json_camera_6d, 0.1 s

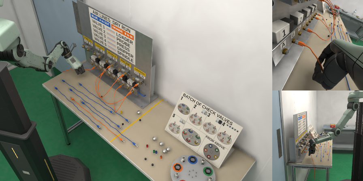R -442 -154 2182, 20 58 79, 62 55 -56, 0, tips 22 47 128, 26 61 130, 8 52 88, -14 49 78. Base. Camera 1464, 0 -71 -70
{"arm": {"position": [-0.442, -0.154, 2.182], "rotation": [0.757, -0.601, 0.254, 0.622, 0.547, -0.561], "gripper": 0.000, "thumb": [0.022, 0.047, 0.128], "index": [0.026, 0.061, 0.130], "middle": [0.008, 0.052, 0.088], "ring": [-0.014, 0.049, 0.078]}, "base": [0.000, 0.000, 0.000]}

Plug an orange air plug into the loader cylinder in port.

{"arm": {"position": [-0.483, -0.167, 2.174], "rotation": [0.680, -0.670, 0.298, 0.707, 0.490, -0.510], "gripper": 0.000, "thumb": [0.023, 0.056, 0.124], "index": [0.027, 0.053, 0.126], "middle": [0.008, 0.052, 0.084], "ring": [-0.014, 0.049, 0.074]}, "base": [0.000, 0.000, 0.000]}
